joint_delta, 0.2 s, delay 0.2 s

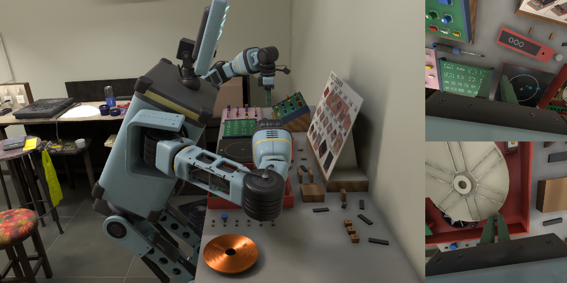R joints 109 37 -79 127 85 -98 -6, 386 -128 55, 0 0 -100, 100 8 0, 8. L joints 127 75 -74 117 103 -110 44, 409 383 196, 0 0 -100, -1 -100 0, 21. Torso joints 361. Base. Camera 324 -1150 673, -11 91 -39, 99 9 -7

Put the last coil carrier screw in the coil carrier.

R485500514497491492999492 L501499501498501498500500 T499 B500500500
